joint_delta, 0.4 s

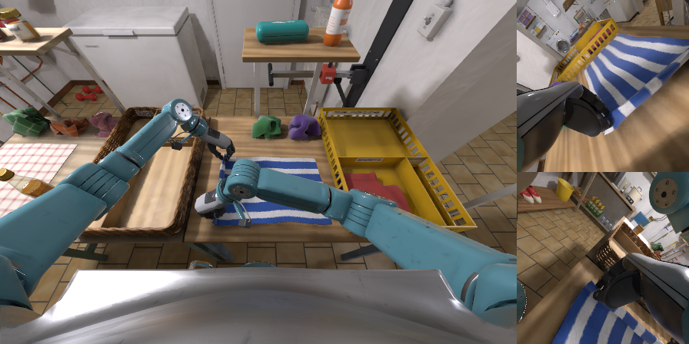R joints 46 5 -75 99 47 -66 -10, 305 135 55, 0 0 -100, 0 100 0, 2, tips 16 40 123, 20 56 125, 4 57 124. L joints 54 23 -46 64 79 -76 -68, 532 134 55, 1 1 -100, -1 100 1, 1, tips 16 -40 123, 21 -57 125, 4 -56 125. Torso joints 338. Base. Head 0 57. Camera 127 1 581, 54 0 -84, 0 -100 0

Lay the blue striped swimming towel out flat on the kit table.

R487498500483498535482498t501512496i500491497m500497499 L503501490490485497500499t500489496i499509497m500505498 B500500500
